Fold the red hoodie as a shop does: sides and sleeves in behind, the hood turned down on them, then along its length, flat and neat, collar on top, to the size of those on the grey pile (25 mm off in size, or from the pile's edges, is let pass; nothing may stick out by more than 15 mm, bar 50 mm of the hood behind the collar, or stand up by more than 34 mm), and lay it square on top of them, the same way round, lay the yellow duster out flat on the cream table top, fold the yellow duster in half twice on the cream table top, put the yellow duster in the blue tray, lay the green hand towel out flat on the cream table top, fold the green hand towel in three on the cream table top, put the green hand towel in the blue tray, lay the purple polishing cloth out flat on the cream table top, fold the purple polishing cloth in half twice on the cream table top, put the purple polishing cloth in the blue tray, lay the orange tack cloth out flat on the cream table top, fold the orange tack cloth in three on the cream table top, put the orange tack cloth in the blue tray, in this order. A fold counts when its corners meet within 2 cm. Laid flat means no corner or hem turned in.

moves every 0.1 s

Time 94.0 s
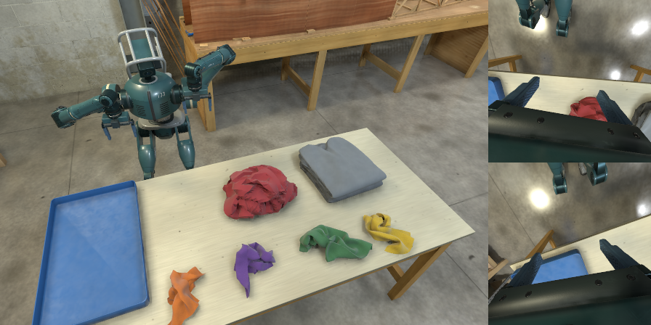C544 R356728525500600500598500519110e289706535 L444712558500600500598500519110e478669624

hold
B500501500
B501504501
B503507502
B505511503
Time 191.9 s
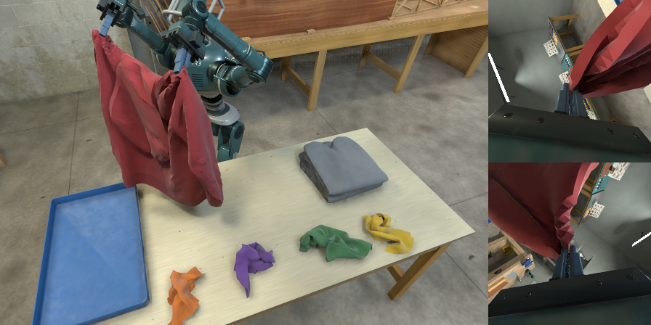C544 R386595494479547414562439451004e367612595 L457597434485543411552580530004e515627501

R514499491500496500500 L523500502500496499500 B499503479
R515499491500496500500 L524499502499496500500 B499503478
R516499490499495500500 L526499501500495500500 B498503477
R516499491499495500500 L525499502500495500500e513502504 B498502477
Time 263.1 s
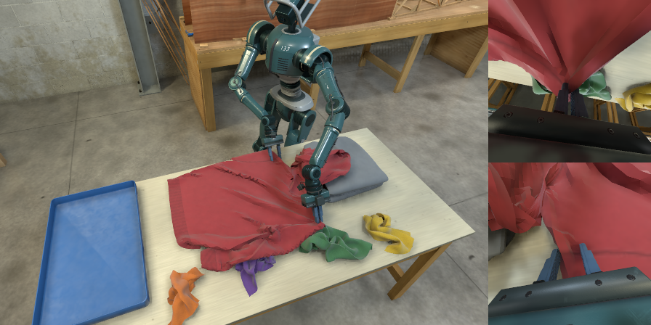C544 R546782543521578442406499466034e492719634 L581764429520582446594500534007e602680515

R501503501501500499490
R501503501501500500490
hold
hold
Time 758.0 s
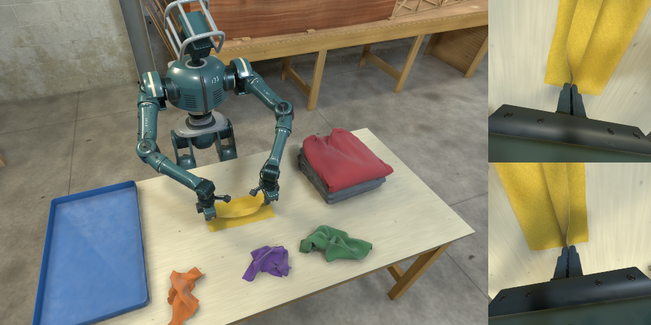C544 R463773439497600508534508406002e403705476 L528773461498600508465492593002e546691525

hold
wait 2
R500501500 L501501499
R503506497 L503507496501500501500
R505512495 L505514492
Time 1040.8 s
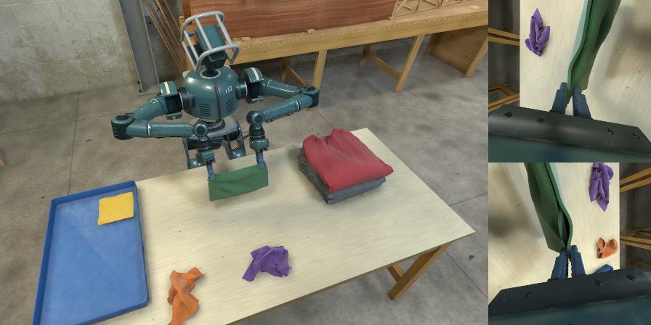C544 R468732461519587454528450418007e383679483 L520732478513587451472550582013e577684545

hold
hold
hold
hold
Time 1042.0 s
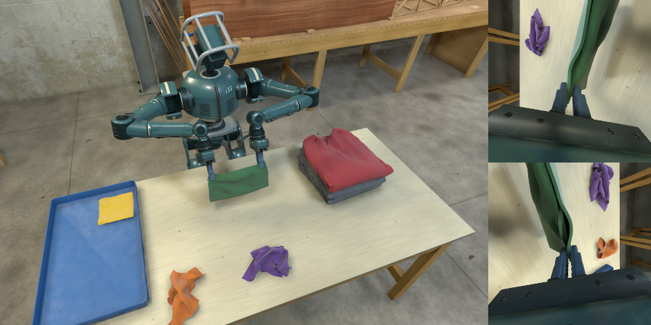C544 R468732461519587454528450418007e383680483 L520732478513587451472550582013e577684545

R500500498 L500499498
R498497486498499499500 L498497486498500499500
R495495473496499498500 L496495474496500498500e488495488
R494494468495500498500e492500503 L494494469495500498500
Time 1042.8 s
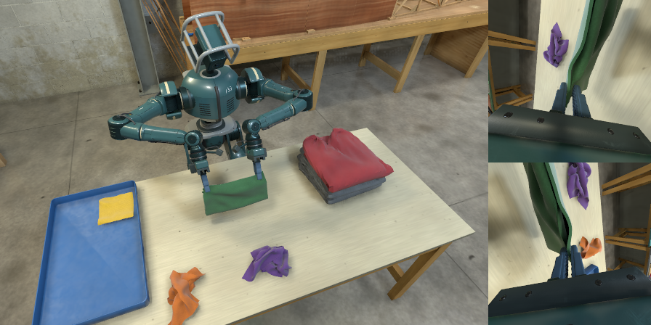C544 R465728440522581445526441424007e379681484 L517728456516581443474559577013e568682536

R495492468496500498500 L495493469495500498500
R496495467496500498500 L495495469495500499500
R496498467496500499500 L496497468496500499500
R496498468496500499500 L496498468496500499500
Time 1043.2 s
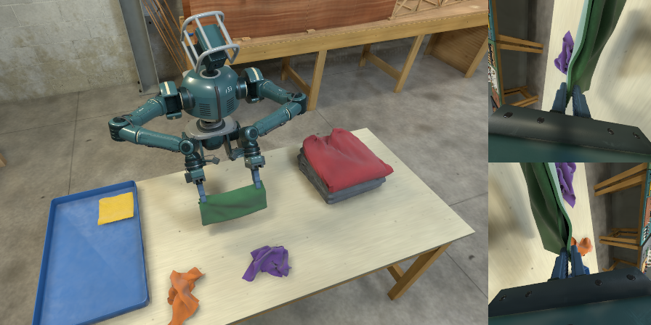C544 R463726425524577441525437427007e379682483 L515726442517577439475564573013e560683530

R496497469496500498500 L495498469496500499500
R496498469495500499500e504501498 L496498469495500499500
R495499468495500499500 L497499468495500498500
R495499468496500499500 L497500468496500498500
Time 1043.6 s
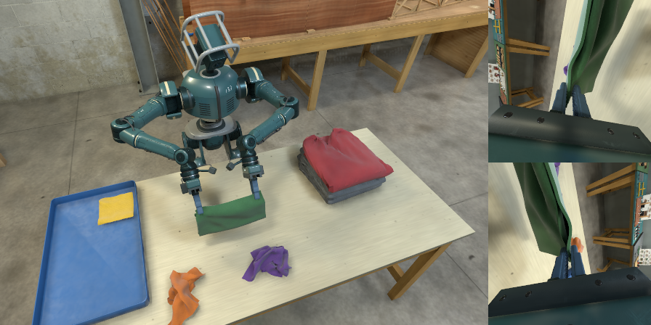C544 R461725411525573437524432431007e381683482 L513726428519573434477568569012e551684524

R495499469496500499500 L496499468496500499500
R496498469496499498500 L495499468496500499500
R495498471496500498500 L496499471496500499500
R496499483 L497499482
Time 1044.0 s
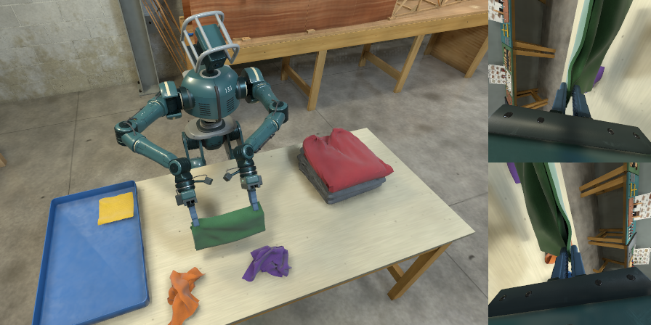C544 R459725398527570433522428434007e385686481 L512725415520570431478572566012e539687519

R499499495
hold
L501499501499500500490
L500500500
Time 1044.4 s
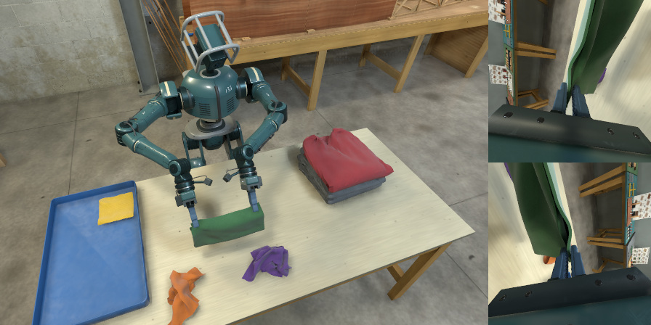C544 R459725398527569433522428434007e385686481 L512725415520569431478572565011e538687518

L500500500500500500494
R500500500 L500500500500500500494
L500500500500500500494
hold
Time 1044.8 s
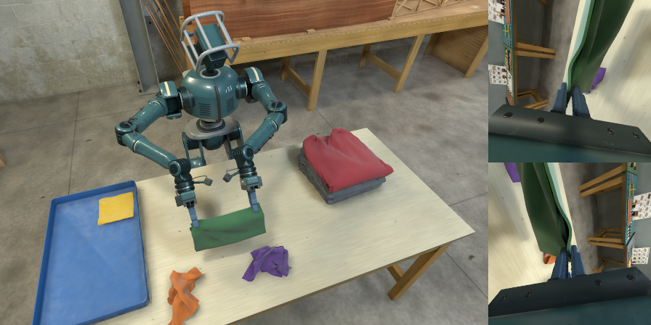C544 R459725398527569433522428434007e385686481 L512725415520570431477572566011e538687518

hold
B500499500
B500497500
L500499500499500499500 B500494500
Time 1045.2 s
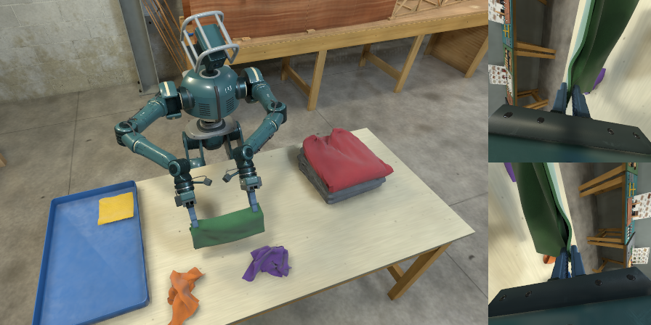C544 R459725397527569433522428434007e385686480 L511725414520570431477572566011e537687518

B500492500
B500490500
B500487500
B500484500
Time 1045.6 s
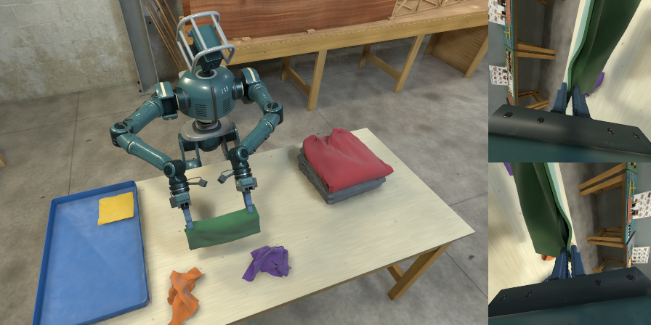C544 R454725396527569433522428434007e381686479 L506725413520569431478572565011e533687517

L499500499 B499482500
B499480500
B500478499
B500476499
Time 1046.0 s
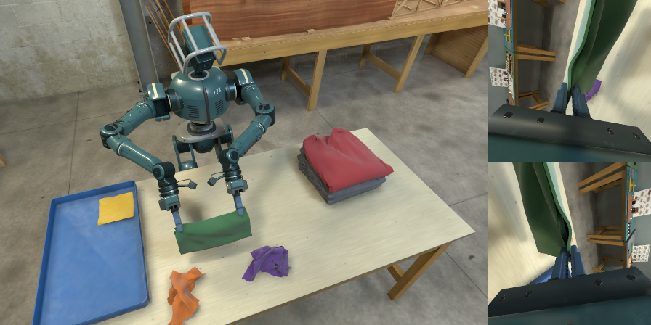C544 R445725393527569433522428434007e372686476 L497725409520569431478572566011e524687514

B500474500
B499472500
B499471500
B500469500
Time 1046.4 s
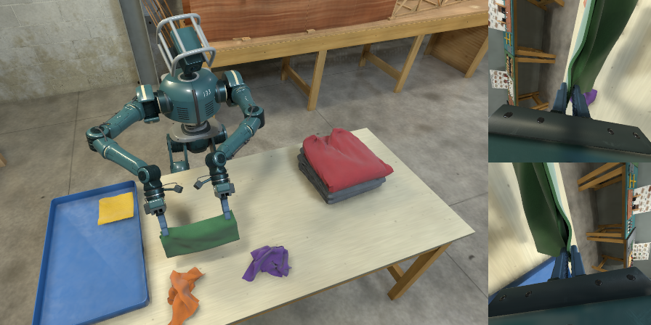C544 R433725389527569433522428434007e360686472 L485725406520569431478572566011e513687510

B500467500
B499465499
B499465499
B500464500
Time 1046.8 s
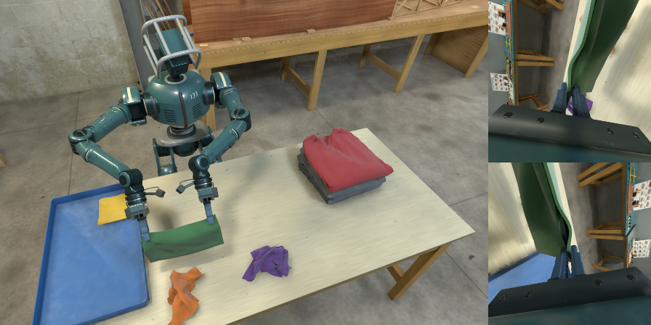C544 R417725384527569433522428434007e346686468 L470725401520569431478572566011e498687505

B500462500
B499462500
B499462499
B499461499
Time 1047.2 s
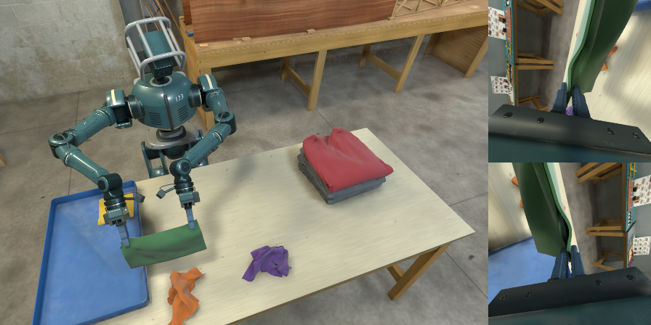C544 R401725378526569433522428434007e330686462 L454725395520569430478572566011e482687499

B500460500
B500461500
B500461499
B499461499
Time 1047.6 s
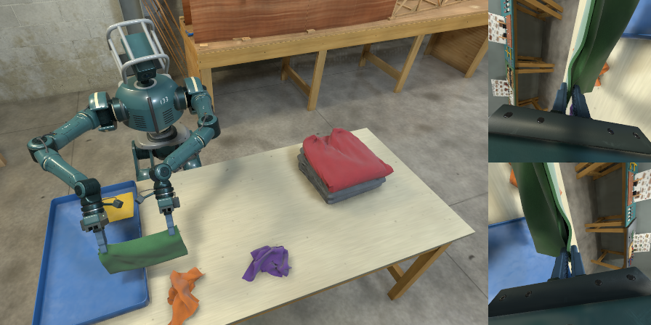C544 R384725372526569433522428434007e313686457 L437725389520569430478572566011e465687493

B499462500
B499463500
B500463500
B500464500
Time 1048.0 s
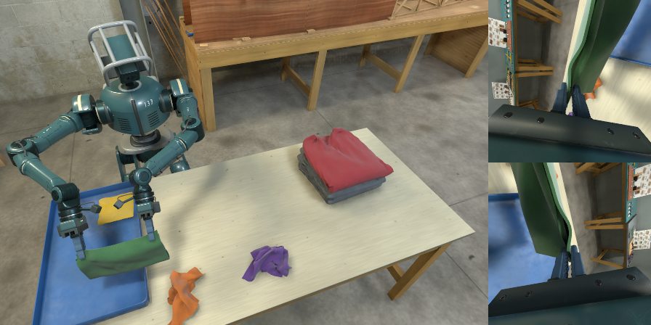C544 R368725367526569433522428434007e297686451 L421725384520569430478572566011e449687488

B499465499
B499467499
B500468500
L500500500 B500470500
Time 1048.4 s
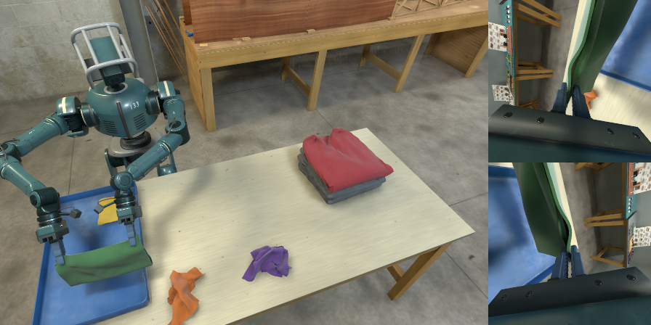C544 R354725363526569433522428434007e282686447 L406725379520569430478572566011e435687483

B499472500
B499474500
B500475500
B500477499
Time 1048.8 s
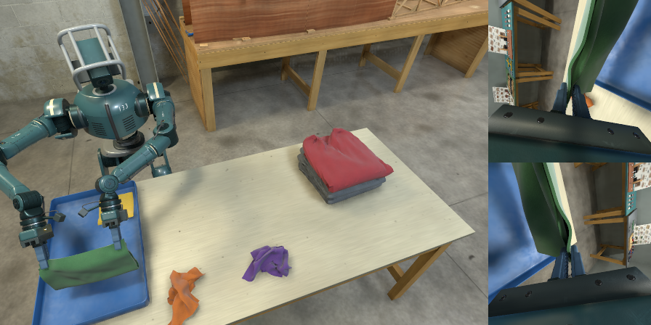C544 R343725359526569433522428434007e271686443 L395725375520569430478572566011e424687479

B500479499
B500481500
B500484500
B500487500
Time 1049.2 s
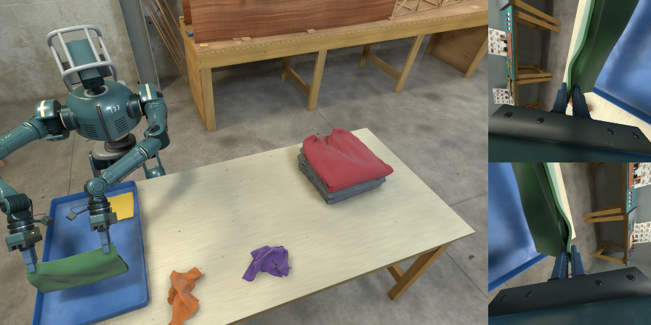C544 R335725356526569433522428434007e263686440 L387725373520569430479572566011e415687476

B499489500
B499491500
B500493500
hold
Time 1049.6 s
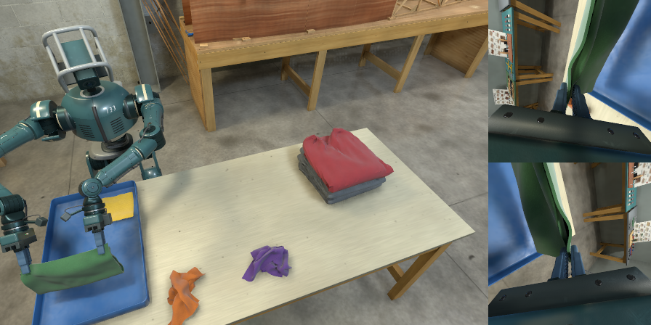C544 R331725355526569433522428434007e259686439 L384725372520569430479572566011e411687475

hold
hold
hold
hold
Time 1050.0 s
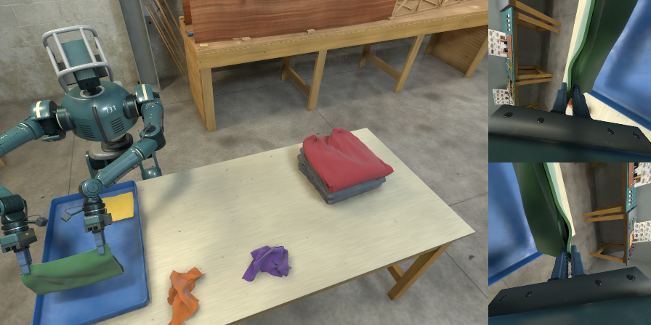C544 R332725355526569433522428434007e259686439 L384725372520569430479572566011e411687475

hold
hold
hold
hold
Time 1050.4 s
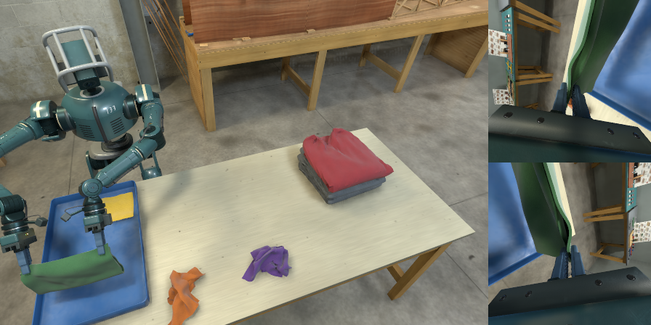C544 R332725355526569433522428434007e259686439 L384725372520569430479572566011e411687475

hold
hold
R502506495499500500500 L502506496499500500500
R504512490498500499500 L504512491498500499500
R506515488498500499500 L506515489497500499500
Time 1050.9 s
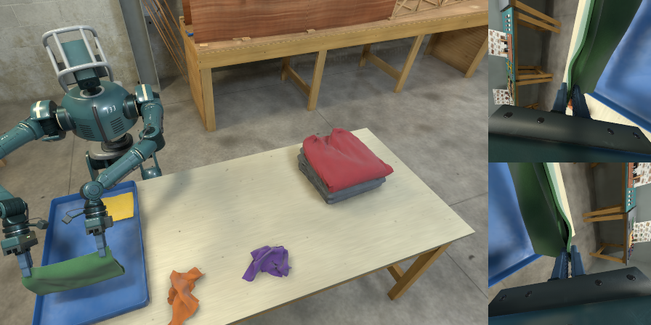C544 R333728353526569432521427435007e260687438 L385728370520568430479573565011e410689475

R506514488497500499500 L507514488
R506513489 L506515489497500500500
R506514488497499500500 L505515489497500499500
R506515488497499500500 L506515489497499499500
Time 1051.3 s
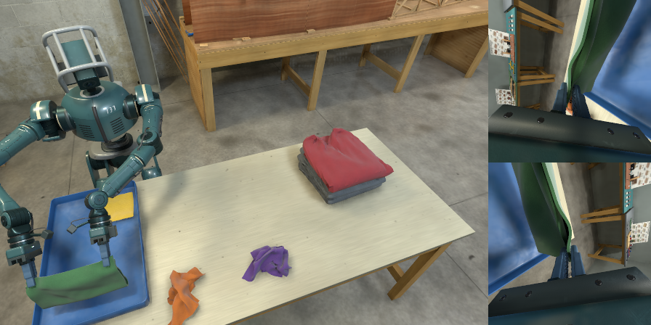C544 R335734348527566430521425437007e265691437 L388735365521566427479575562011e407694474

R505514489498500499500 L505514490
R503514493 L503514495498500499500
R501514498 L501513499
R499514501499500500500 L501512500
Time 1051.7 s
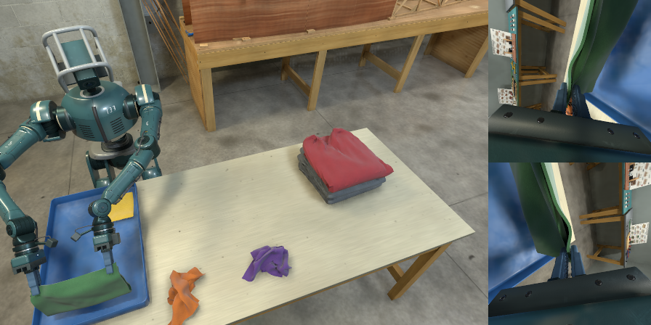C544 R337741345528565429521424438007e268695436 L389741362522564426480577560011e404698473

R499513501 L499512501
R498510505 L497511506500500500500
R496507511500500500500 L496508511501500501500
R495504513501500500500 L496506514
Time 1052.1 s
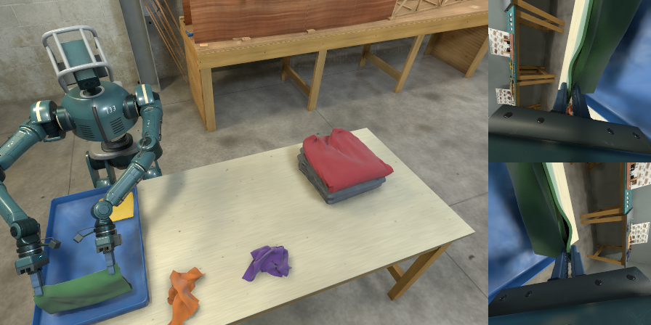C544 R336746347528565429521424439007e266697436 L388746365521565427479576561011e407700474

R496505513 L496505514501500500500
R496507514501500501500 L496507514502500500500
R495508515502500501500 L495507514
R496507514502500501500 L496507515502500501500
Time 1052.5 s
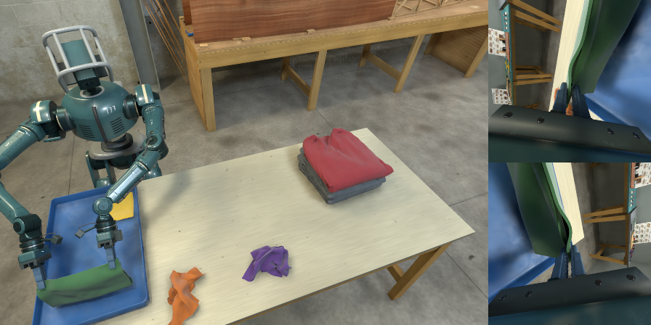C544 R334748354527567431521425437007e261697438 L386749371521566428479575563011e412699475

R496508514502500501500 L495508515502500501500
R496511516503500501500 L495510515503499501500
R495512517503500501500 L494512515503500501500
R495513516503500501500e492499503 L495512516503500501500
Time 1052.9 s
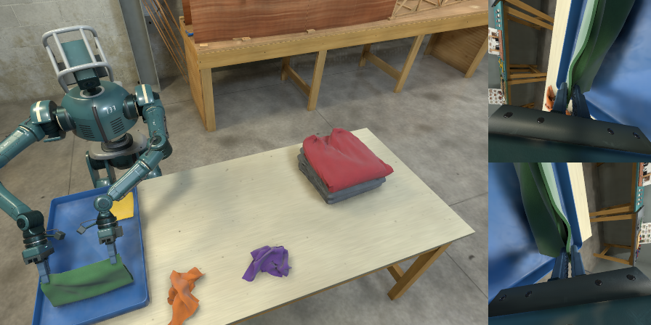C544 R332753361526570433522428434007e257698439 L384753378520569431478572566011e416700476

R496514515503500501500 L496513516503500501500
R495514515503500501500 L495515515504500501500
R494517514504500501500 L495517514504500501500
R495517514504500501500 L495517514504500501500
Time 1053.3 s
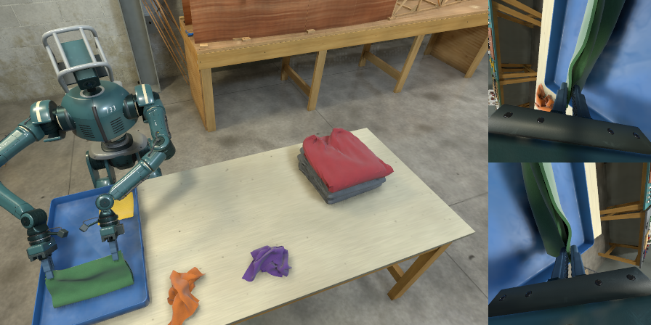C544 R330759367525573437523432431007e254699440 L381760385519573434476568569011e418702477

R496516514504500501500 L496518514504500501500
R496517513504500501500 L497518513504500501500
R496518511504500501500 L497518511504500501500
R496518510503500501500 L497518509504500501500
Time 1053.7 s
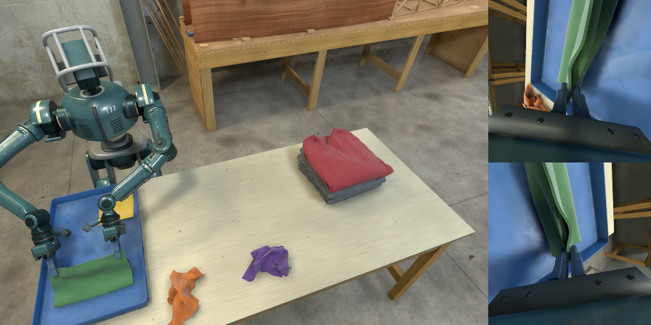C544 R328767373524577441525436427007e253701441 L380767390518577438475564573011e419705478

R497517509503500501500 L496517509503500501500
R498511505 L497509506502500501500
L499502502
L500500500
